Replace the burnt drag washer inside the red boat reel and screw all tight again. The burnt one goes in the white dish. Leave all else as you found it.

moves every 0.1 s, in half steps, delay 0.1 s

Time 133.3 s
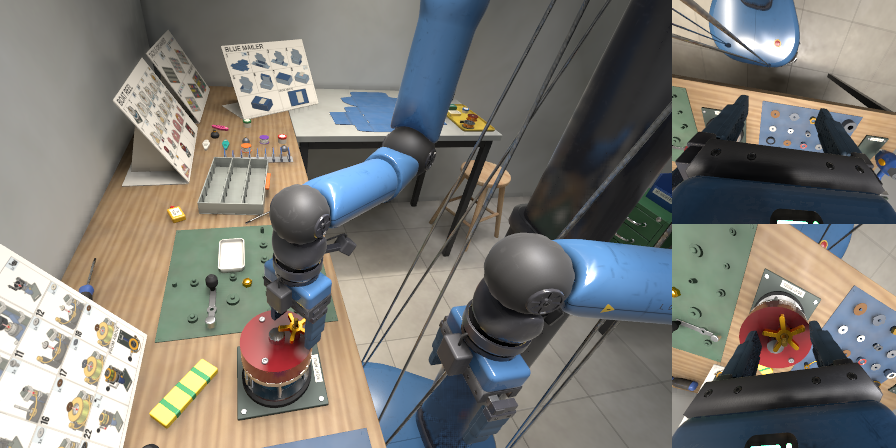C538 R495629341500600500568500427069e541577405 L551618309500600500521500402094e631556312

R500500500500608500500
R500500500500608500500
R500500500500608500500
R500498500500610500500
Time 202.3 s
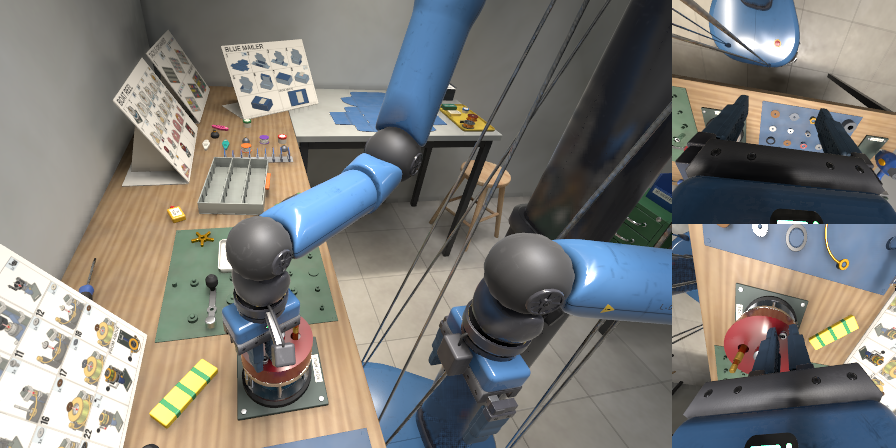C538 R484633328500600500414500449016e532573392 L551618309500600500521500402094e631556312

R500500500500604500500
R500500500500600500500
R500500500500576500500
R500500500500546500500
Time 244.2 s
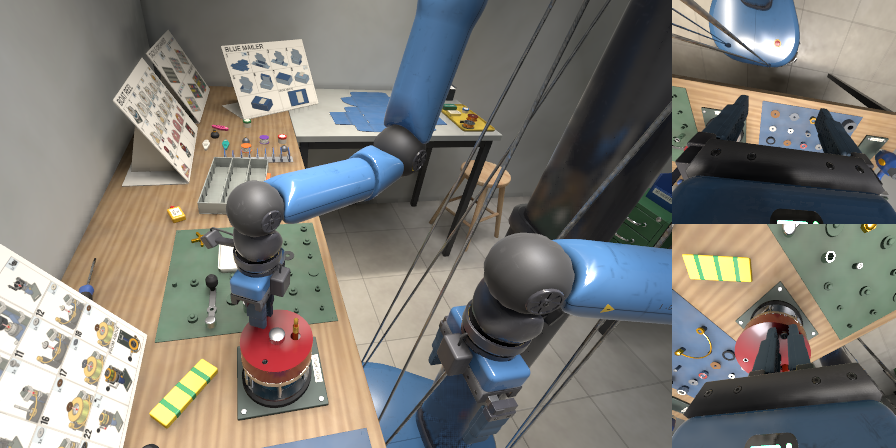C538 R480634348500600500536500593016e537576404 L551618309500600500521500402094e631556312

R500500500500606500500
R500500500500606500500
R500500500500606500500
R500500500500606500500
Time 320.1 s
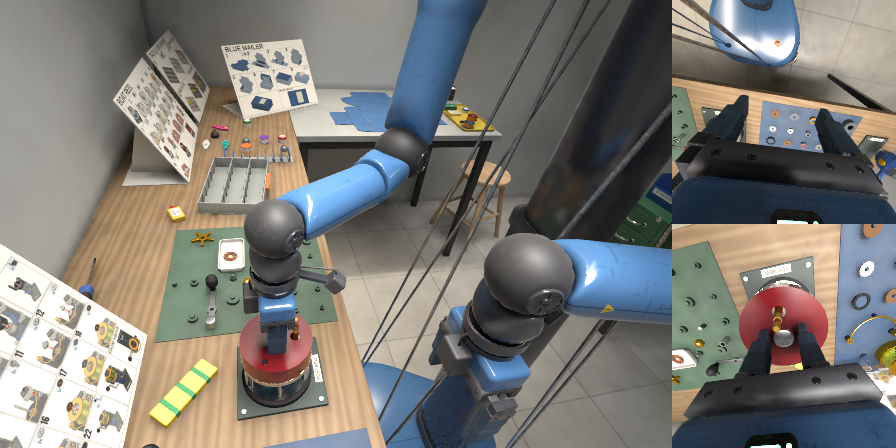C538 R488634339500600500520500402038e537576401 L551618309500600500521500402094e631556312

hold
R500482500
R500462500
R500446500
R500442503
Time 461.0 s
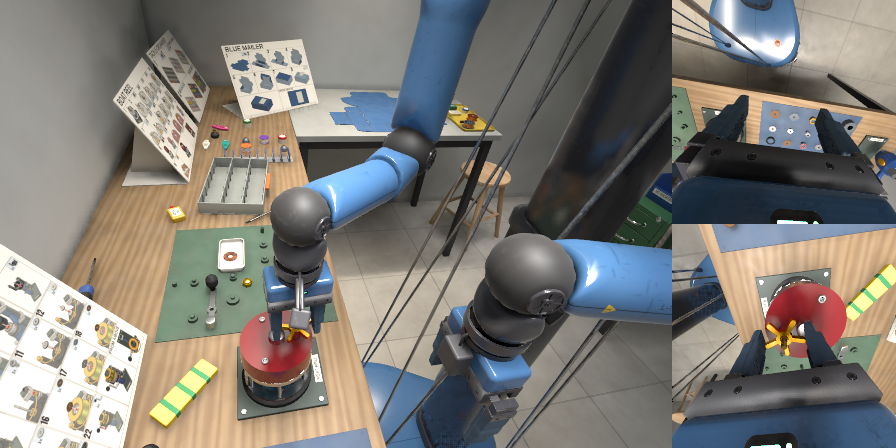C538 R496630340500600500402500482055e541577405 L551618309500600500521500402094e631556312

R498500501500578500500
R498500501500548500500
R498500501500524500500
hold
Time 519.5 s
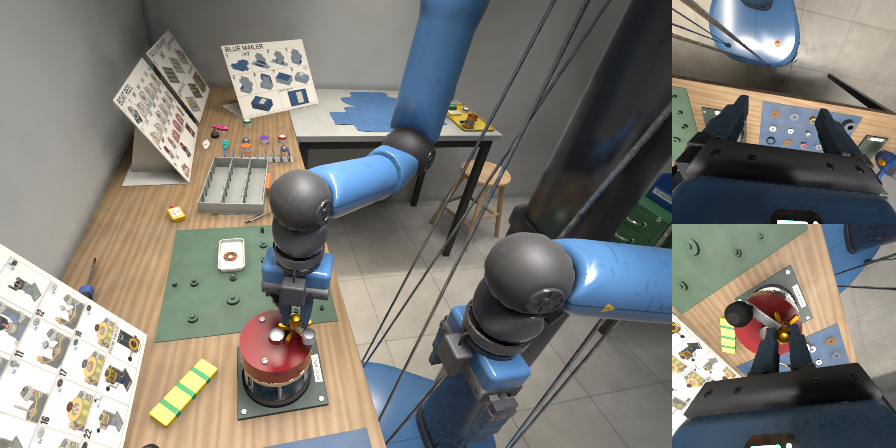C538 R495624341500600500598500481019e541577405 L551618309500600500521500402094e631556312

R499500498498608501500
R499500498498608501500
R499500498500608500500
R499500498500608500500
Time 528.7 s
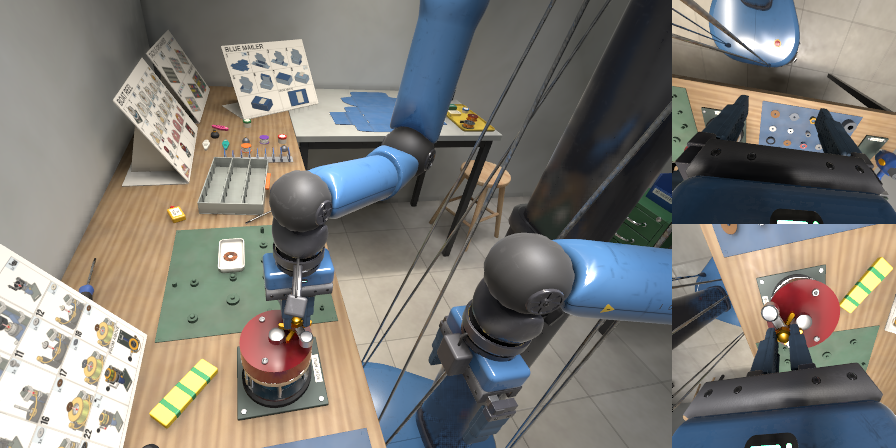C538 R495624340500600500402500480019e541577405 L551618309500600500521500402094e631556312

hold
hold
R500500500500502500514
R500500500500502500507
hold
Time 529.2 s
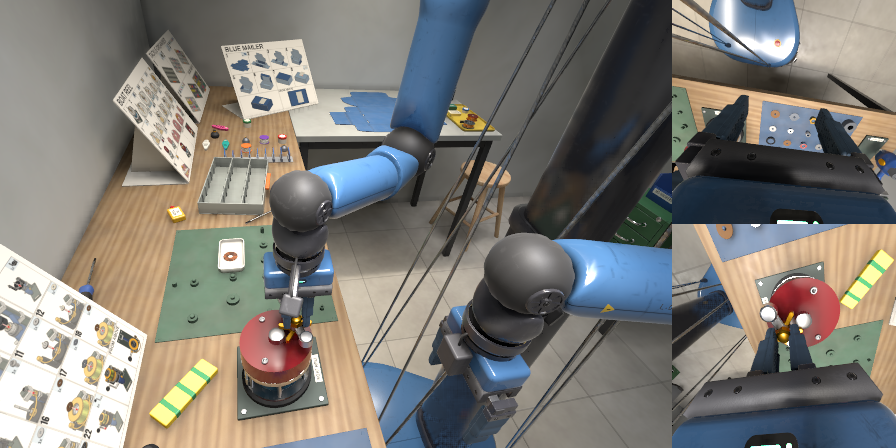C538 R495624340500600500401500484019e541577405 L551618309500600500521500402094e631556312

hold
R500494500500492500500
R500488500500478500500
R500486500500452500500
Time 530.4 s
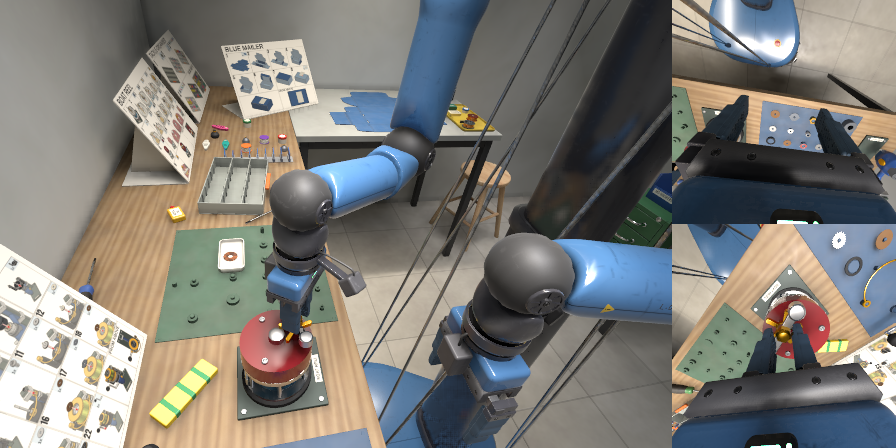C538 R495624340500600500464500407026e541577405 L551618309500600500521500402094e631556312

hold
R500500500500500500474
hold
hold
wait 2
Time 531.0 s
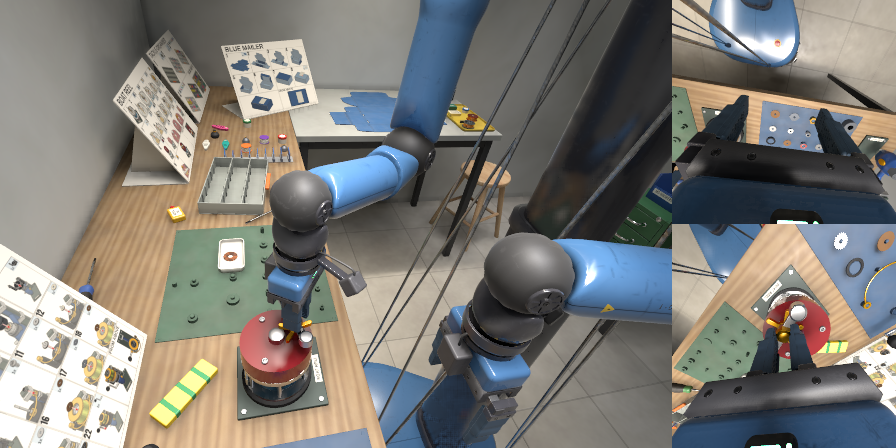C538 R495624341500600500465500406019e541577405 L551618309500600500521500402094e631556312

hold
R500498500500508500500
R500498500500520500500
R500498500500528500500
R500498500500530500500
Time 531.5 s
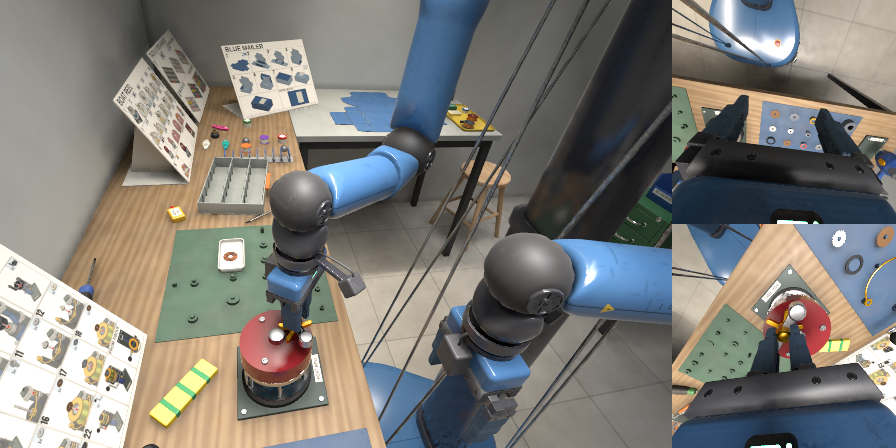C538 R495624341500600500459500409019e541577405 L551618309500600500521500402094e631556312

R499498498500524500500
R499498498500514500500
hold
hold
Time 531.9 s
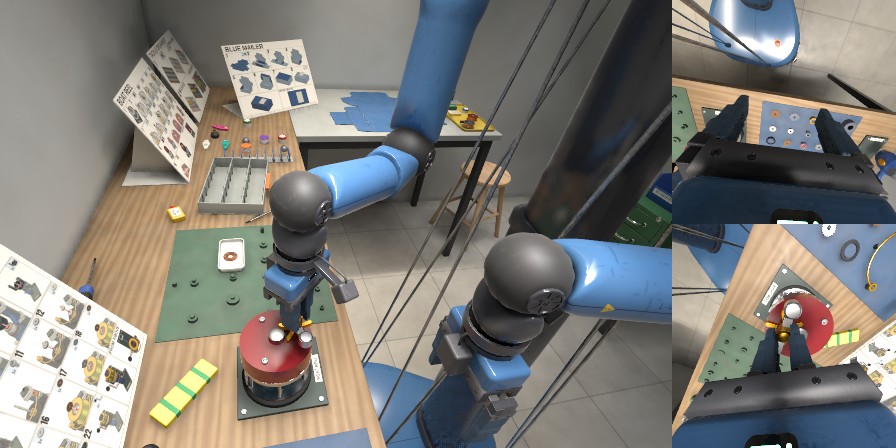C538 R495624341500600500446500416019e541577405 L551618309500600500521500402094e631556312

R500498500500516500500
R500498500498528501500
R500498500498522501500
hold
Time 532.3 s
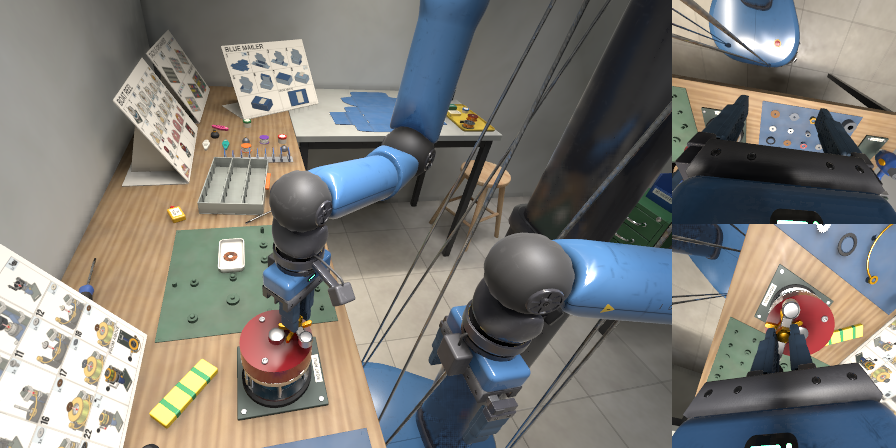C538 R495624341500600500438500421019e541577405 L551618309500600500521500402094e631556312

R499498498500504500500
hold
hold
R500498500500516500500
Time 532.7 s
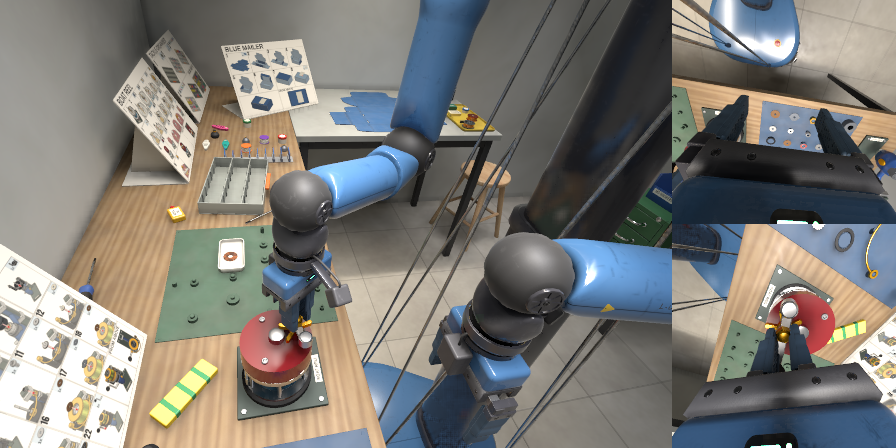C538 R495624341500600500436500423019e541577405 L551618309500600500521500402094e631556312

R500498500500526500500
R500498500500522500500
hold
hold
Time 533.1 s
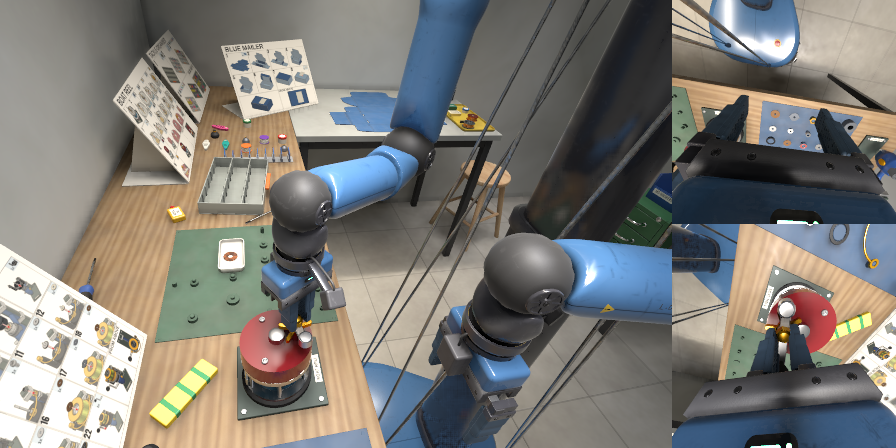C538 R495624341500600500428500431019e541577405 L551618309500600500521500402094e631556312

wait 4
R500496500
hold
hold
R500496500500514500500
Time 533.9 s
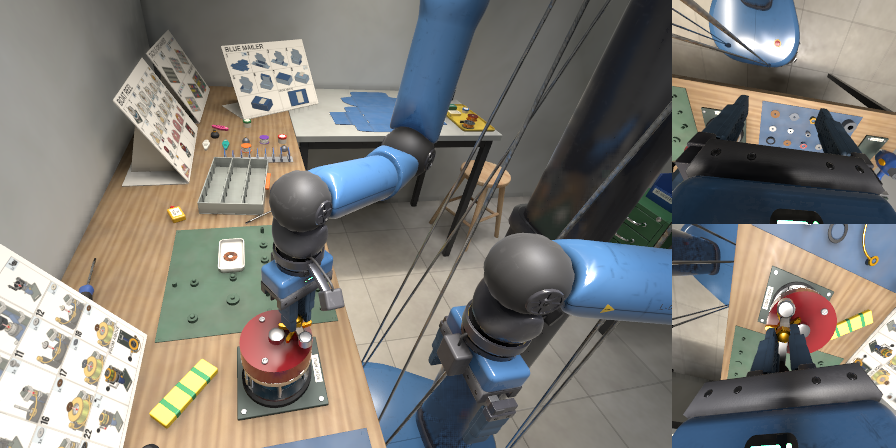C538 R495624341500600500427500432019e541577405 L551618309500600500521500402094e631556312

R500496500500526500500
R500496500500522500500
hold
hold
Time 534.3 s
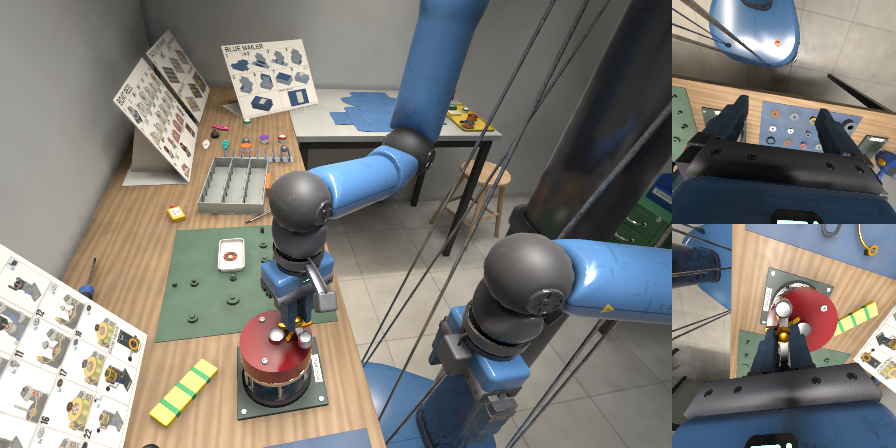C538 R495624341500600500420501440019e541577405 L551618309500600500521500402094e631556312

R500496500498504501515
R500496500498504501507
hold
hold
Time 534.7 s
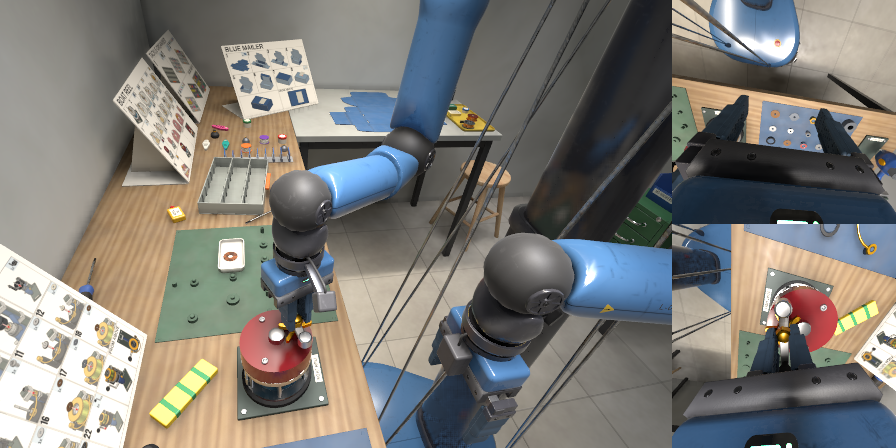C538 R495624341500600500419500441023e541577405 L551618309500600500521500402094e631556312

hold
hold
hold
hold
hold
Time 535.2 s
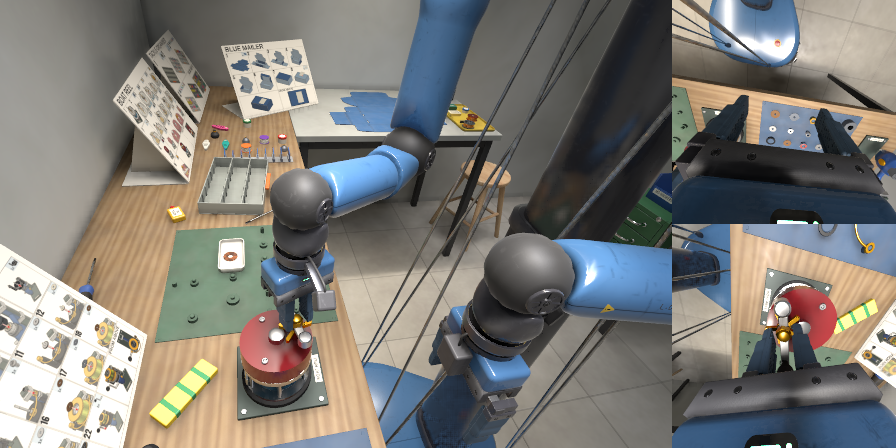C538 R495624341500600500419500442026e541577405 L551618309500600500521500402094e631556312

hold
hold
R500502500
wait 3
R500480500
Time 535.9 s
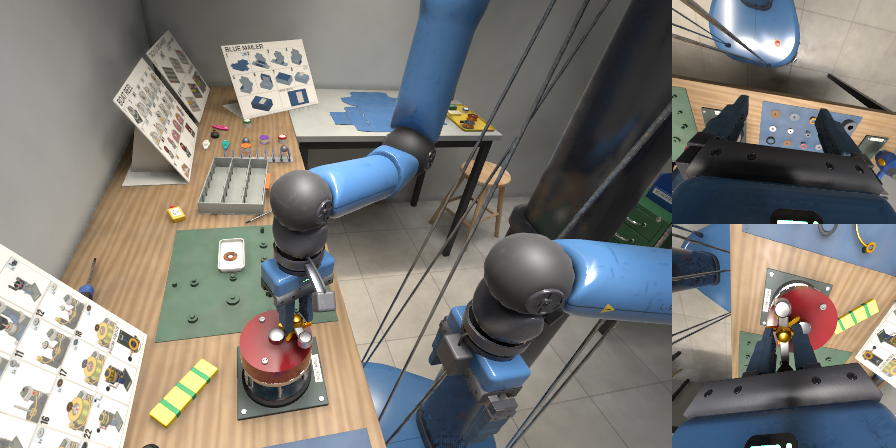C538 R495624341500600500419500442026e541577405 L551618309500600500521500402094e631556312

R500460500
R501446502
R499444508502496499519
R493462536502482499500
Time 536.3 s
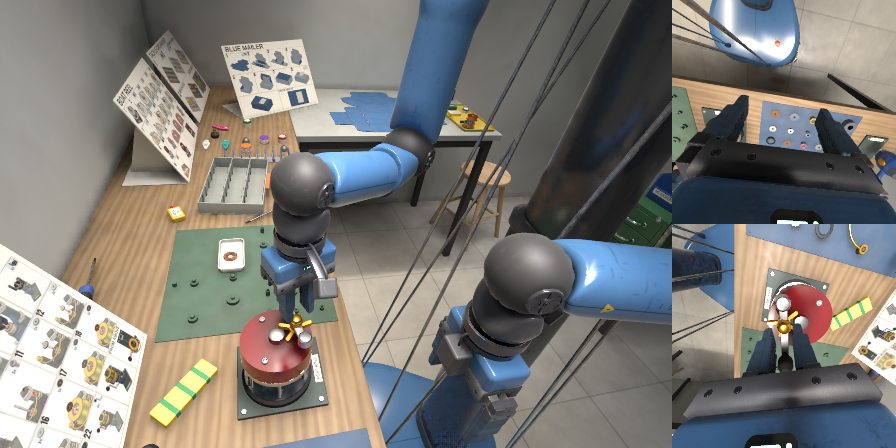C538 R496617341500600500419500442026e541577404 L551618309500600500521500402094e631556312

R485486568500468500500
R481500589500460500500
R480504597500456500500
R479504601500462500500
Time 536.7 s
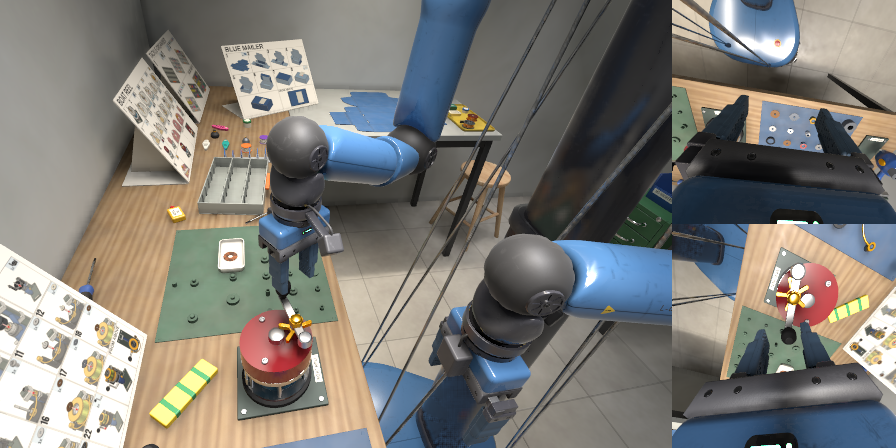C538 R492612356500600499436500423045e546578413 L551618309500600500521500402094e631556312

R480506600502474499500
R480512597499498496500
R481520595497522492500
R484528595494540489500
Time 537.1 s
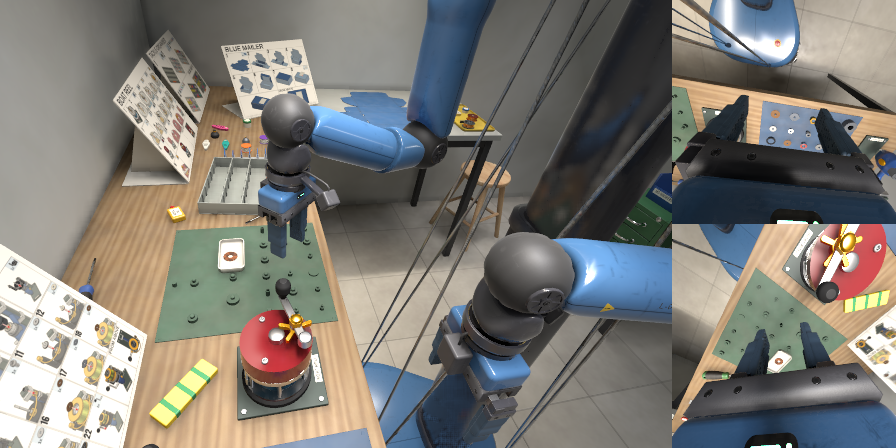C538 R488613375502600498447500415045e552578417 L551618309500600500521500402094e631556312

R484532595491552489500
R484534595491556492500
R484534595491556492500
R485534594489556493500
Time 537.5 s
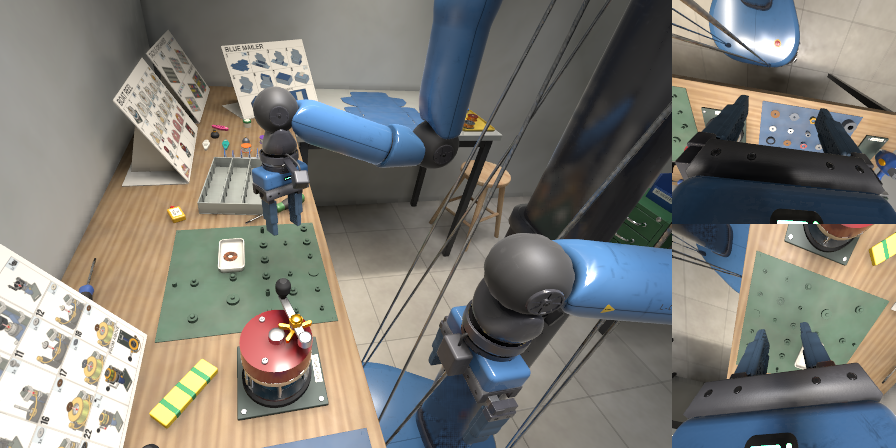C538 R484620396508599489421499439045e557578417 L551618309500600500521500402094e631556312

R484534592488556494500
R484534592488556494500
R482534593488556497500
R484534595489558499500
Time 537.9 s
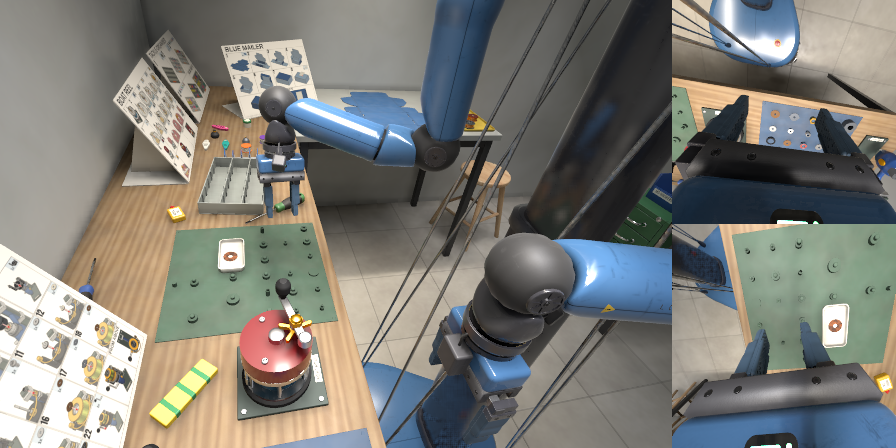C538 R481627416506597476403500476045e555578414 L551618309500600500521500402094e631556312

R484534595487558500500
R484534595486556501500
R482534596487556503500
R482534596488558504500
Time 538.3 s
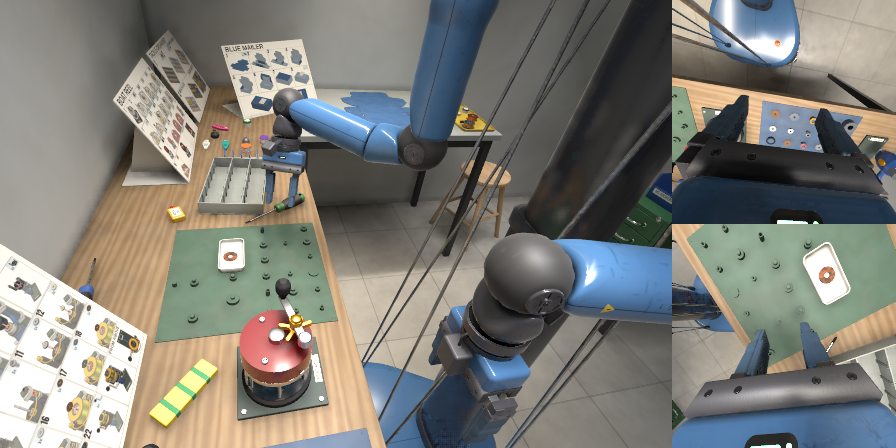C538 R477634437493593465402500518045e549578415 L551618309500600500521500402094e631556312

R484534595489558506500
R485534594491558507500
R486532588491554507500
R488524568492540506500
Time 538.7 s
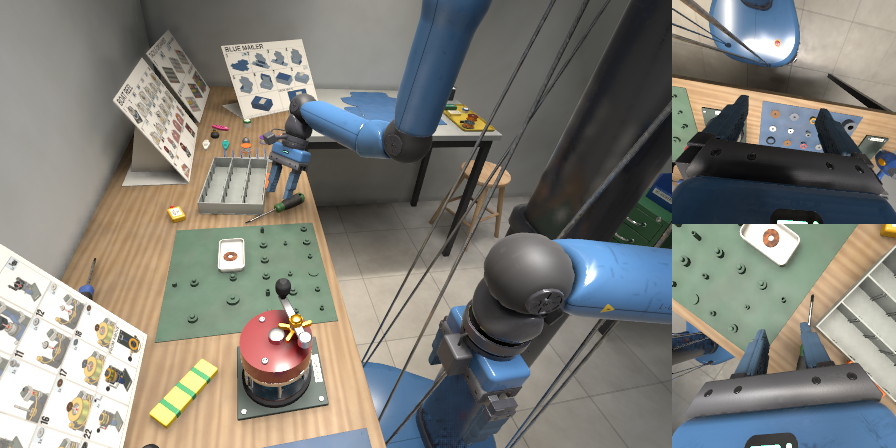C538 R473643460471589464421500562045e542577423 L551618309500600500521500402094e631556312

R492516545495526504500
R496508521500514503500
hold
hold
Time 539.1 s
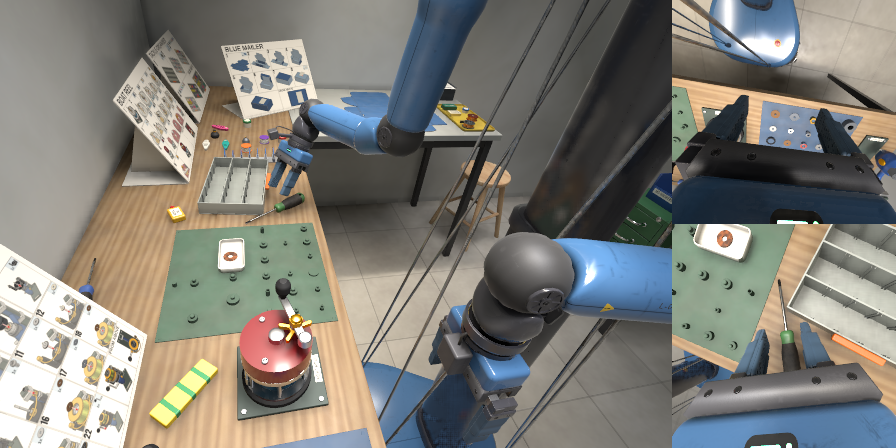C538 R472646468463586466432500574045e541577426 L551618309500600500521500402094e631556312

hold
hold
R497518500
R498536497499500498500
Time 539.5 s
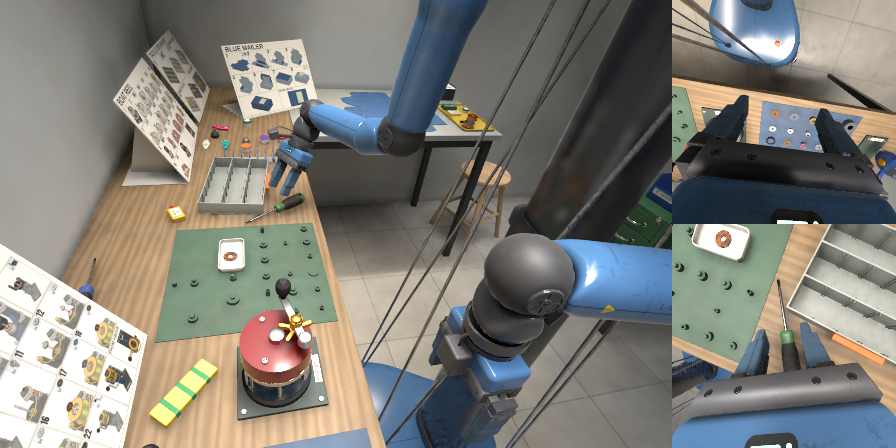C538 R472645468463587467433499574045e541577425 L551618309500600500521500402094e631556312

R498544497
R500544500
R500540500
R500534500
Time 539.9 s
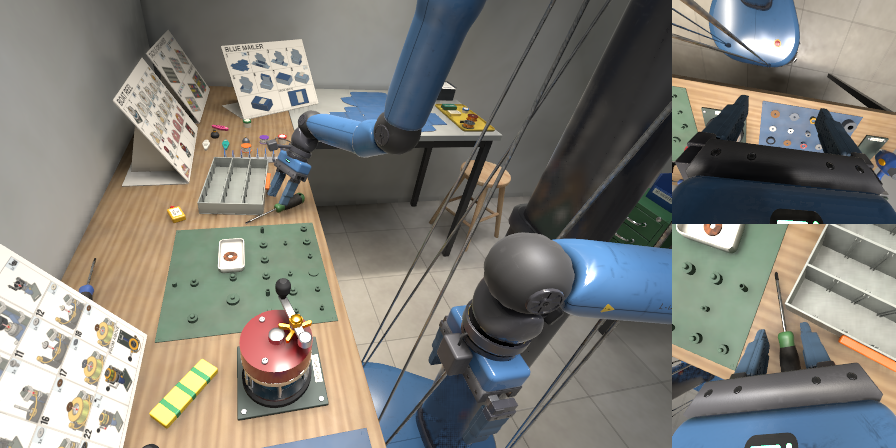C538 R471655467463587466433501574045e539577428 L551618309500600500521500402094e631556312

R500528500
R502524499
R500514500
hold
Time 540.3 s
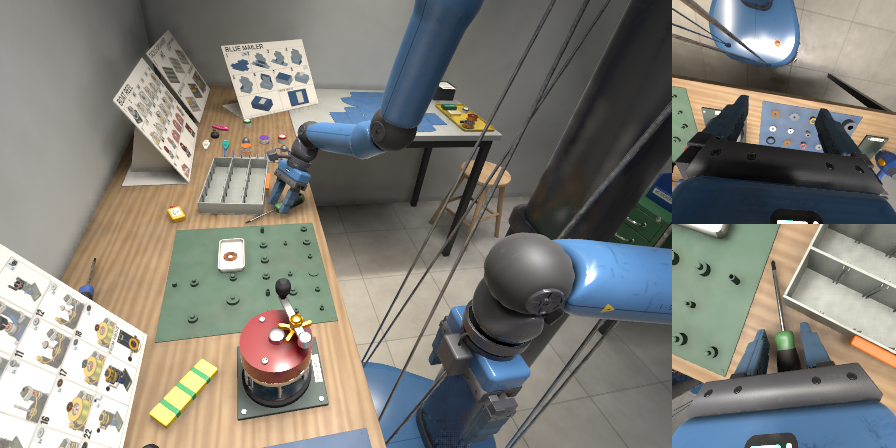C538 R471662467463586466433501574045e537576430 L551618309500600500521500402094e631556312

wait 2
R502500499500500500460
R500500500500500500460
R501500502500500500460
hold
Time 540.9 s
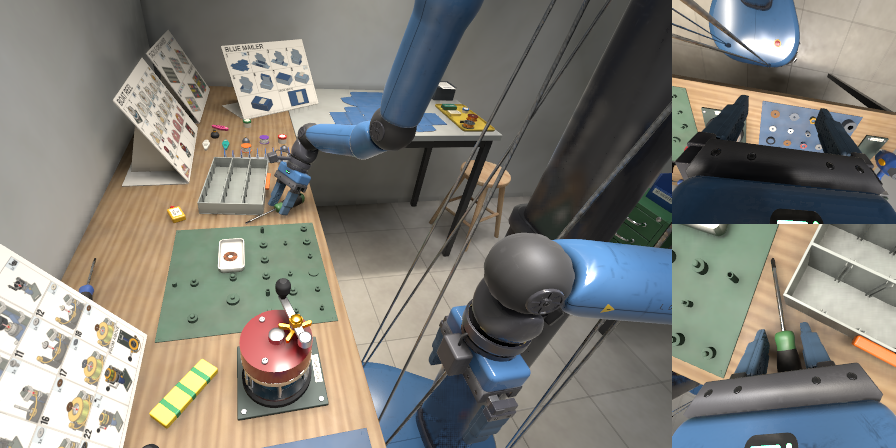C538 R471662467463587466433500574045e537576430 L551618309500600500521500402094e631556312

R500500500
R499498498500500500465
hold
R500500500
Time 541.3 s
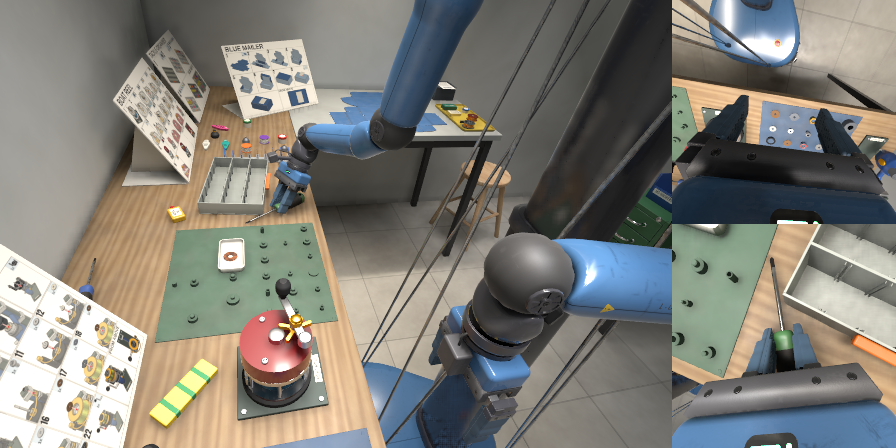C538 R471662467463587466433500574027e537576430 L551618309500600500521500402094e631556312

hold
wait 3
R500474500
R500446500502498499500
R500424490503490498500
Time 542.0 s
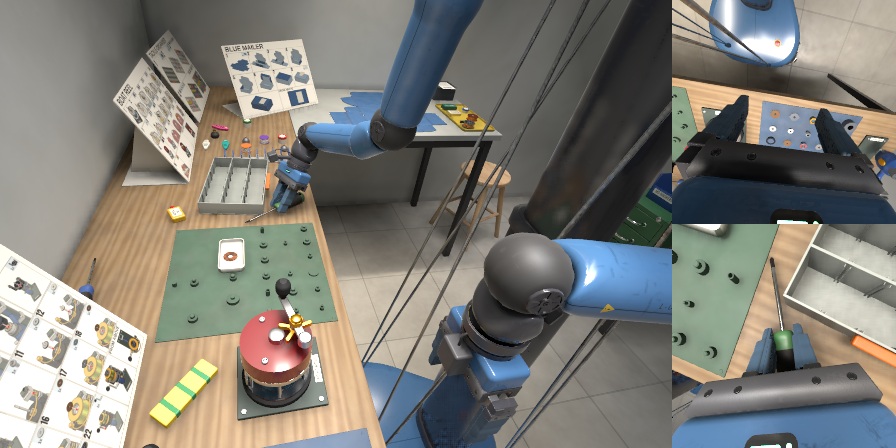C538 R471658467463587466433500574027e539577428 L551618309500600500521500402094e631556312

R500410477506476495500
R500414459513452490500
R501430443519432485500
R499450432524422486500
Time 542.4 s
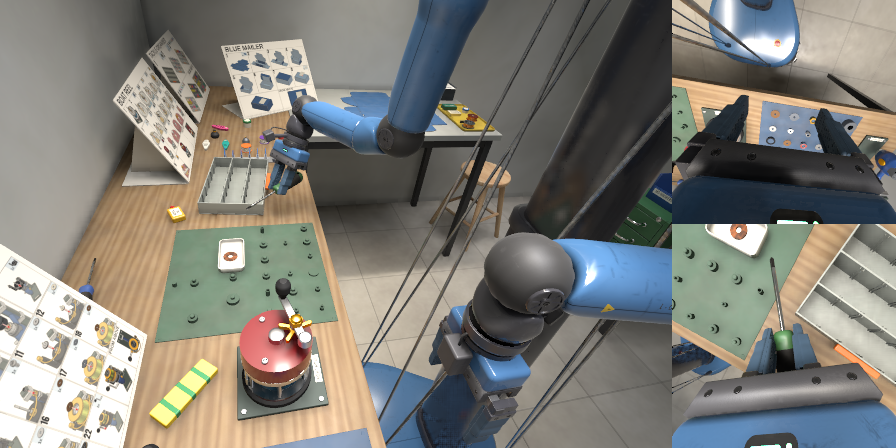C538 R471642463474590466419499559027e540577424 L551618309500600500521500402094e631556312

R500462429527418489500
R501468428528416493500
R502468429527416499500
R502468429527416504500
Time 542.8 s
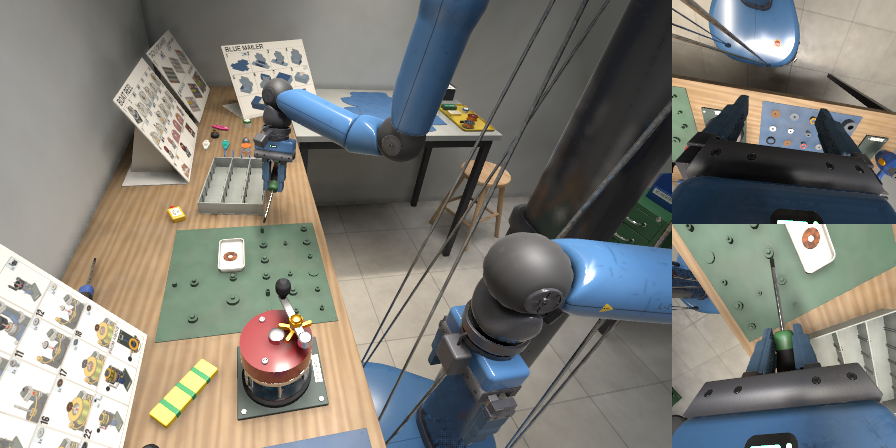C538 R471633447500598478400500502027e541578420 L551618309500600500521500402094e631556312

R501466430527418509500
R501468430526418513500
R501468430522418518500
R502468432517420522500
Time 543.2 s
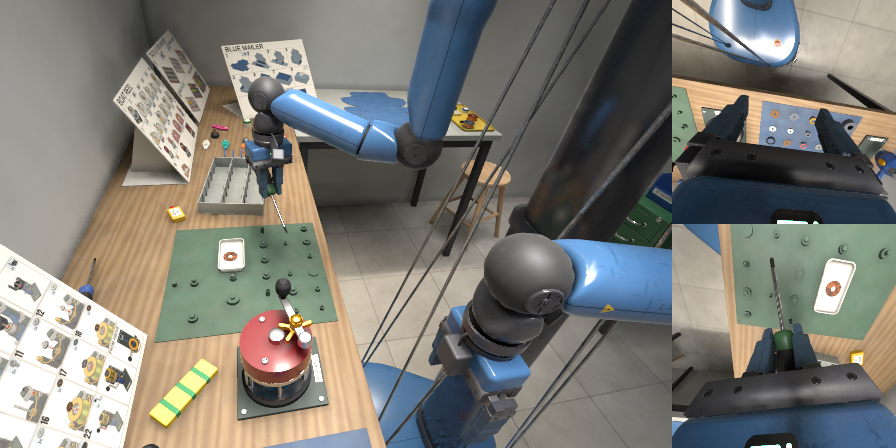C538 R472625432500600501419501442027e549578415 L551618309500600500521500402094e631556312

R502468432516420523500
R501470430511418527500
R501470430508416529500
R501468430504418530500
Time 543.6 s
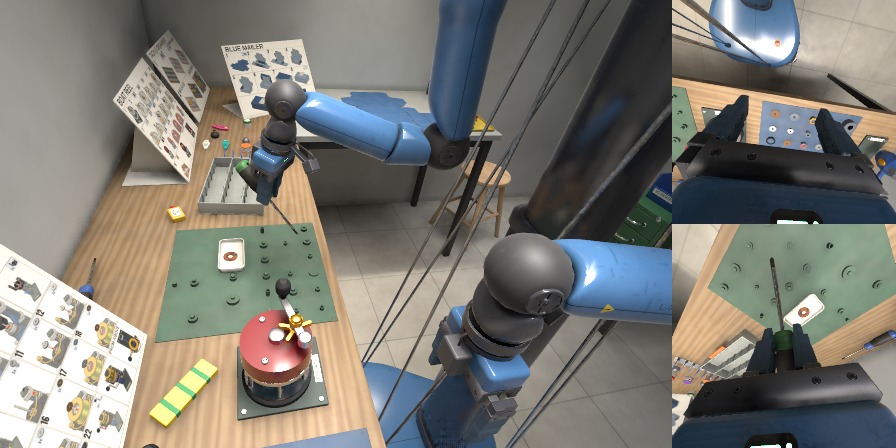C538 R472618416479597507469500405027e563577416 L551618309500600500521500402094e631556312

R501468430498418530500
R500468429492418529500
R498468430487418528500
R498468430483418527500
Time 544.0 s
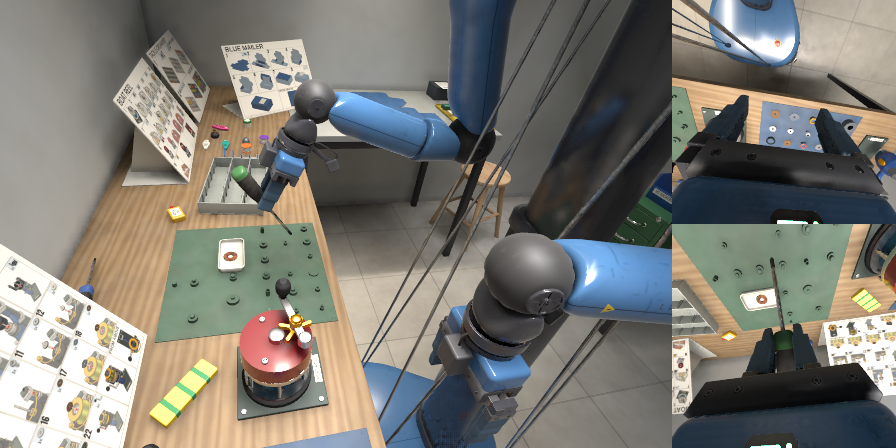C538 R473611401458590487531500405027e575574419 L551618309500600500521500402094e631556312

R501468430480418523500
R498468430475418520500
R498468430472418517500
R498468427472418512500
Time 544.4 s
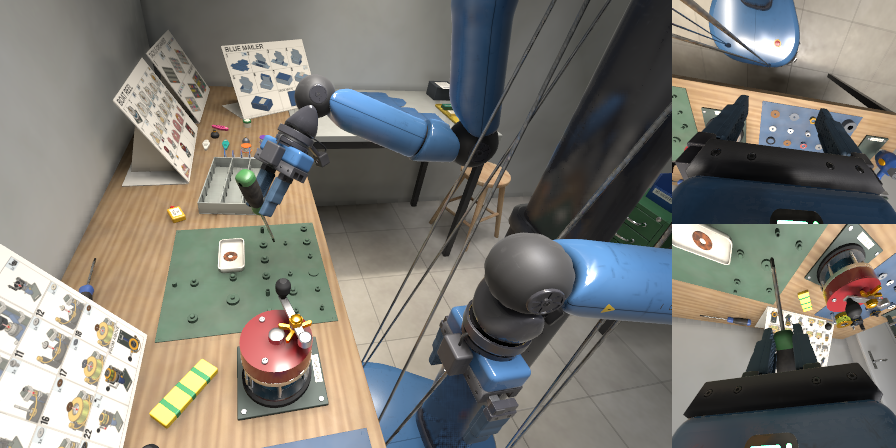C538 R473604385464578449581500442027e573575415 L551618309500600500521500402094e631556312

R501468425469418506500
R507470415471424502500
R512476406474434500500
R517484399482452497500
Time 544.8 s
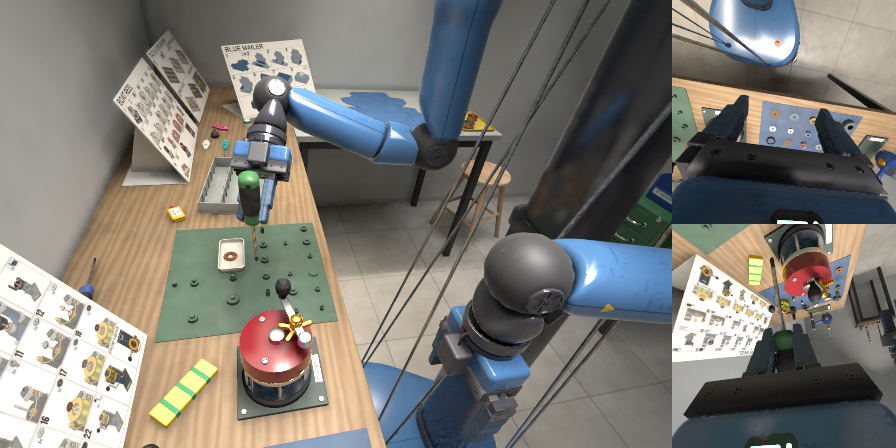C538 R474598368499562422600500499027e553578415 L551618309500600500521500402094e631556312

R521490399490470497500
R527496399494484499500
R528502401496492498500
R528508404499494498500
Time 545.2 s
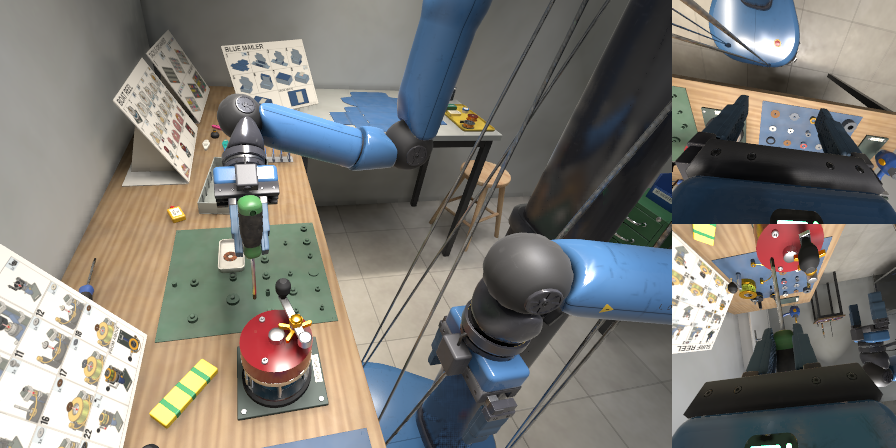C538 R480596343522555419596501527027e542578413 L551618309500600500521500402094e631556312

R524512412499496498500
R514522443499498498500
R504528476
R499518496
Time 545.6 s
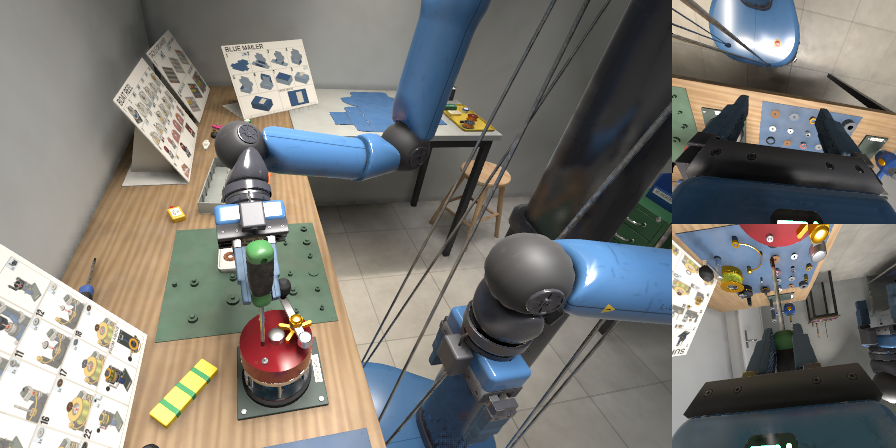C538 R485600327525555420595501530027e540578411 L551618309500600500521500402094e631556312

hold
R500500503
hold
R500502500502498499500
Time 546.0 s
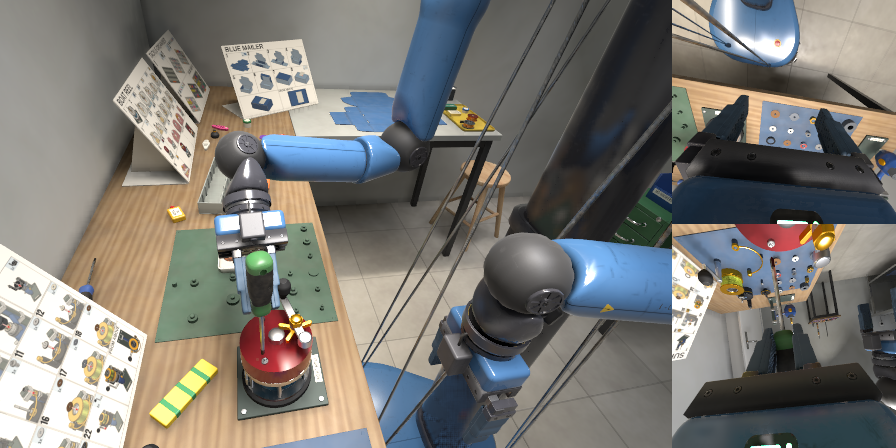C538 R485602327525554420595500530027e540578411 L551618309500600500521500402094e631556312

R500506500500484500500
R502510499499468498500
R500514500499460498500
R500516500500464500500
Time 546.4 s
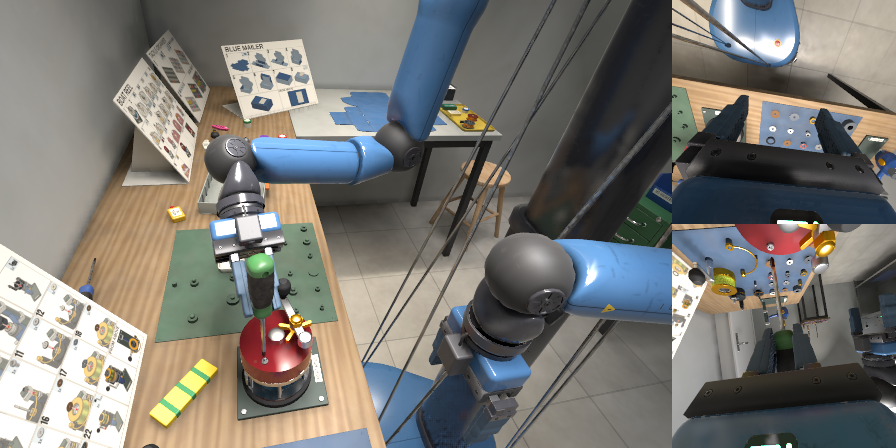C538 R485603327535554423591500541027e535577409 L551618309500600500521500402094e631556312

R501512502500478500500
R501510502
R501508502
R501510502
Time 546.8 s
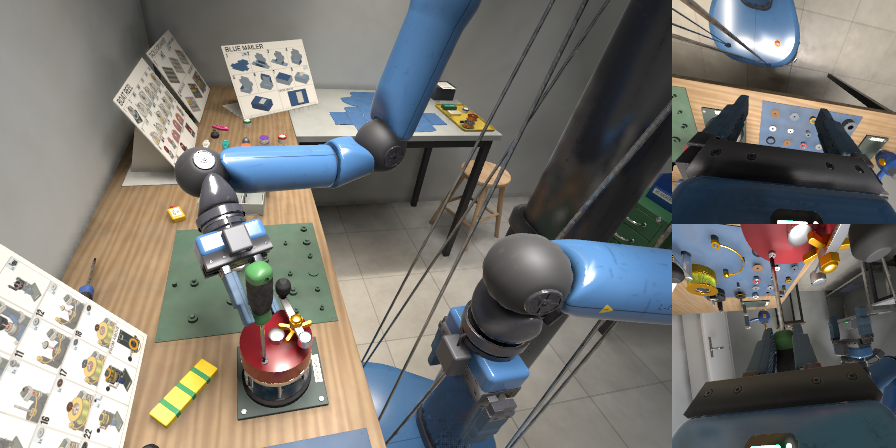C538 R485606327548554431582500557027e528575405 L551618309500600500521500402094e631556312

hold
hold
hold
R502502499
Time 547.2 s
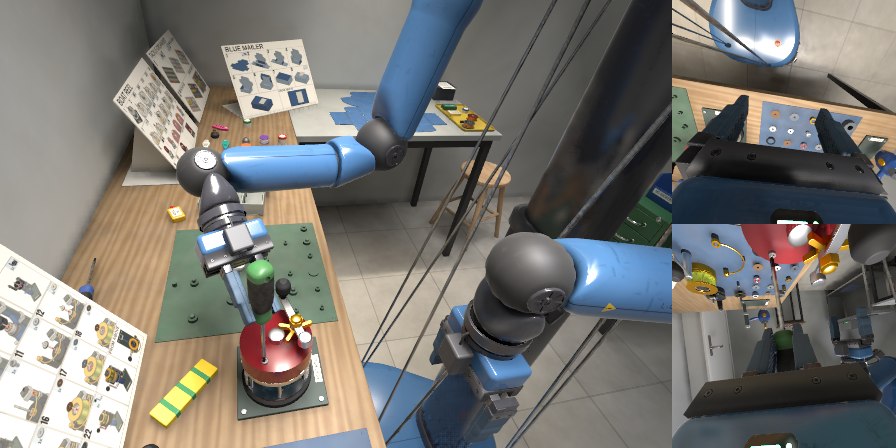C538 R485606327548553430582500557027e528575405 L551618309500600500521500402094e631556312

R502494499
R502482499
R501474502
R501482502
